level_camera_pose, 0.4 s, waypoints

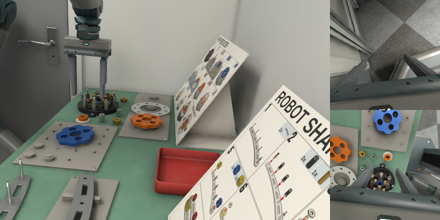R -215 286 877, 0 100 0, -100 0 5, 76. L -390 920 1063, 44 89 -12, -25 -1 -97, 128. Camera 1218, 3 35 94, 100 -8 0
R446571469500600500400500505076 L403730516544589488475499403128

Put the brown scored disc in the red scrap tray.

R449572484500600500400500505105
